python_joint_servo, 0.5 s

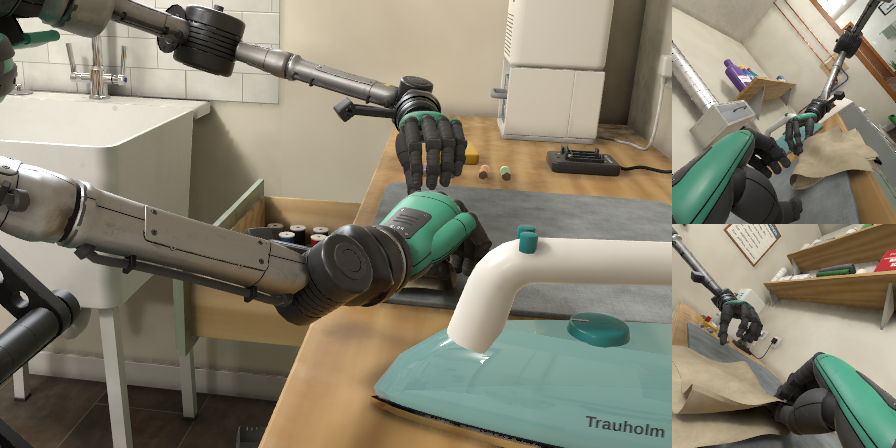R joints 79 38 -100 76 -144 -27 -140, 620 -7 208, 38 65 -65, 33 56 76, 0, tips 16 40 125, 21 53 126, 3 49 126, -12 47 121, -28 49 109. L joints 69 48 -72 61 -21 67 82, 585 177 234, 13 -66 -74, -13 73 -67, 38, tips 15 -20 124, 21 -73 125, 4 -73 125, -12 -74 122, -28 -75 109. Torso joints 244. Camera 607 -720 471, -13 94 -31, 99 15 3
right.servo_j([1.385, 0.657, -1.749, 1.323, -2.514, -0.465, -2.437])
right.gripper.move(0.000)
right.move_thumb(0.016, 0.040, 0.125)
right.move_index(0.021, 0.053, 0.126)
right.move_middle(0.003, 0.049, 0.126)
right.move_ring(-0.012, 0.047, 0.121)
right.move_little(-0.028, 0.049, 0.109)
left.servo_j([1.213, 0.835, -1.255, 1.058, -0.375, 1.165, 1.427])
left.gripper.move(0.038)
left.move_thumb(0.015, -0.020, 0.124)
left.move_index(0.021, -0.073, 0.125)
left.move_middle(0.004, -0.073, 0.125)
left.move_ring(-0.012, -0.074, 0.122)
left.move_little(-0.028, -0.075, 0.109)
torso.move(0.244)

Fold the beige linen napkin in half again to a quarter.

right.servo_j([1.394, 0.648, -1.749, 1.322, -2.513, -0.455, -2.430])
right.gripper.move(0.023)
right.move_thumb(0.015, 0.028, 0.124)
right.move_index(0.021, 0.065, 0.125)
right.move_middle(0.004, 0.065, 0.126)
right.move_ring(-0.012, 0.064, 0.122)
right.move_little(-0.028, 0.068, 0.110)
left.move_index(0.022, -0.073, 0.125)
left.move_little(-0.028, -0.076, 0.110)
